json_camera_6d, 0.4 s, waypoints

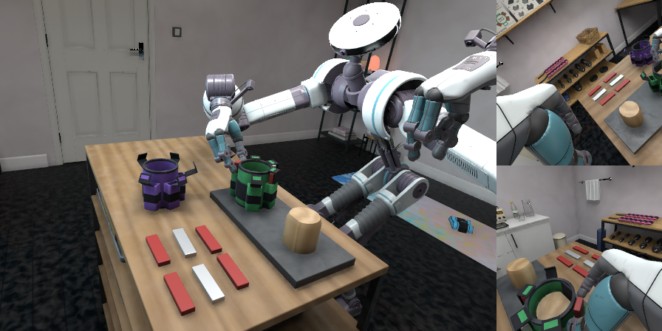R -31 -7 890, 42 90 8, -49 30 -82, 23, tips 21 28 153, 22 88 155, 9 54 93. L 310 -28 555, -10 92 39, 94 -5 34, 19, tips 22 -31 153, 22 -86 155, 8 -54 93. Camera 463, 10 -92 -39
{"right": {"position": [-0.031, -0.007, 0.890], "rotation": [0.767, -0.305, -0.564, -0.485, 0.299, -0.822], "gripper": 0.023, "thumb": [0.021, 0.028, 0.153], "index": [0.022, 0.088, 0.155], "middle": [0.009, 0.054, 0.093]}, "left": {"position": [0.310, -0.028, 0.555], "rotation": [-0.332, -0.398, 0.855, 0.938, -0.046, 0.343], "gripper": 0.019, "thumb": [0.022, -0.031, 0.153], "index": [0.022, -0.086, 0.155], "middle": [0.008, -0.054, 0.093]}}

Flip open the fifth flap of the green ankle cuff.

{"right": {"position": [-0.033, -0.008, 0.891], "rotation": [0.767, -0.306, -0.565, -0.486, 0.300, -0.821], "gripper": 0.015, "thumb": [0.021, 0.032, 0.153], "index": [0.023, 0.081, 0.155], "middle": [0.009, 0.055, 0.093]}, "left": {"position": [0.310, -0.028, 0.555], "rotation": [-0.332, -0.399, 0.855, 0.938, -0.045, 0.344], "gripper": 0.019, "thumb": [0.022, -0.030, 0.154], "index": [0.022, -0.086, 0.155], "middle": [0.008, -0.054, 0.093]}}
